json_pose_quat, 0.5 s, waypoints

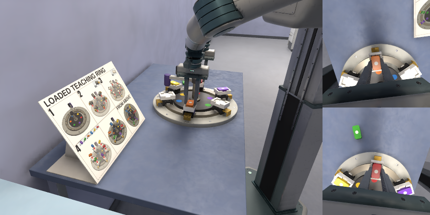R 295 -315 93, 0 0 -100, -89 45 0, 31. L 430 -45 94, 0 0 -100, 89 -46 0, 31. Base. Camera 730 850 546, -16 -87 -46, -98 17 1
{"right": {"position": [0.295, -0.315, 0.093], "rotation": [0.000, 0.524, -0.852, 0.000], "gripper": 0.031}, "left": {"position": [0.430, -0.045, 0.094], "rotation": [0.000, 0.853, 0.522, -0.001], "gripper": 0.031}, "base": [0.000, 0.000, 0.000]}

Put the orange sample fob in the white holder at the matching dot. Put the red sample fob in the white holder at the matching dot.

{"right": {"position": [0.295, -0.316, 0.088], "rotation": [-0.001, 0.523, -0.852, -0.001], "gripper": 0.022}, "left": {"position": [0.430, -0.045, 0.092], "rotation": [0.001, 0.853, 0.521, -0.001], "gripper": 0.022}}
